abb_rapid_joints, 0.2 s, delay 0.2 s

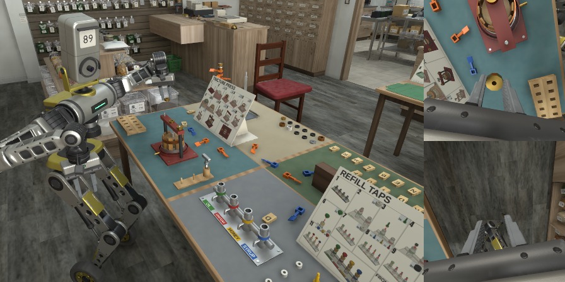R joints 127 90 -109 114 -82 107 -116, 326 -419 183, 0 0 -100, -62 -79 0, 38. L joints 102 80 -66 130 -70 113 157, 294 313 244, 11 3 -99, -97 -23 -11, 29. Torso joints 345. Base. Camera 960 -1083 817, -25 84 -48, 96 29 0
T_ROB_R: MoveAbsJ [127.4,89.8,-108.8,114.4,-82.2,106.8,-116.0], vmax, fine, tool0;
T_ROB_R: g_MoveTo 38.4;
T_ROB_L: MoveAbsJ [102.3,80.0,-66.1,130.4,-69.9,112.9,157.5], vmax, fine, tool0;
T_ROB_L: g_MoveTo 29.3;
Set_torso [344.7];
Set_base [0.0,0.0,0.0];

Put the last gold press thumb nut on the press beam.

T_ROB_R: MoveAbsJ [127.2,90.0,-109.0,114.6,-82.4,106.5,-116.0], vmax, fine, tool0;
T_ROB_L: MoveAbsJ [103.1,69.2,-69.0,132.5,-69.2,108.4,161.5], vmax, fine, tool0;
T_ROB_L: g_MoveTo 0.0;
Set_torso [346.7];
